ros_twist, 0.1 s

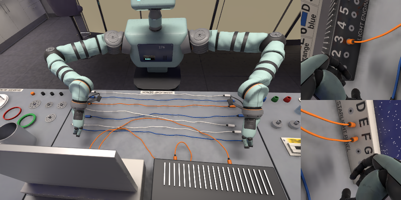R 557 -324 65, 8 -45 -89, 97 24 -4, 11, tips 14 22 90, 15 56 91, 6 36 62. L 573 388 67, 15 38 -91, -93 38 1, 12, tips 14 -22 91, 14 -56 91, 5 -37 62. Base. Camera 857 60 634, -65 -10 -75, -8 99 -6

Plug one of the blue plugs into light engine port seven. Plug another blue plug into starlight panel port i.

right_twist: {linear: {x: -0.048, y: -0.049, z: -0.037}, angular: {x: 0.05, y: -0.04, z: -0.50}}
right_gripper: {position: 0.012}
right_thumb: {thumb_x: 0.000, thumb_y: 0.000, thumb_z: 0.000}
right_index: {index_x: 0.000, index_y: 0.000, index_z: 0.000}
right_middle: {middle_x: 0.000, middle_y: 0.000, middle_z: 0.000}
left_twist: {linear: {x: -0.039, y: 0.037, z: -0.036}, angular: {x: -0.01, y: -0.05, z: 0.52}}
left_gripper: {position: 0.012}
left_thumb: {thumb_x: 0.000, thumb_y: 0.000, thumb_z: 0.000}
left_index: {index_x: 0.000, index_y: 0.000, index_z: 0.000}
left_middle: {middle_x: 0.000, middle_y: 0.000, middle_z: 0.000}
cmd_vel: {linear: {x: 0.000, y: 0.000}, angular: {z: 0.00}}
